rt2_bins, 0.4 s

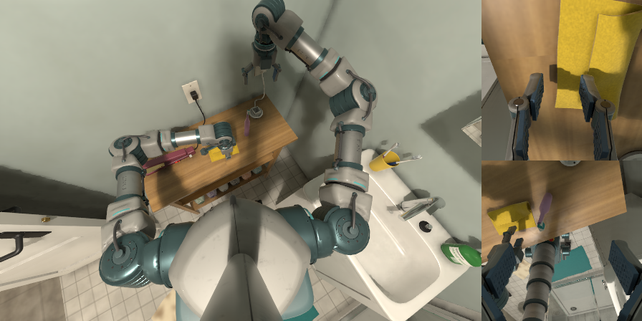R 553 -152 1155, 0 0 -100, 0 -100 0, 96. L 410 11 869, 7 1 -100, 97 24 7, 40. Base. Head -8 69. Camera 58 -9 1667, 35 -5 -93, -14 -99 0

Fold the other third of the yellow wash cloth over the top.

0 128 128 128 128 128 128 0 128 130 103 129 128 128 150 128 128 128 128 128
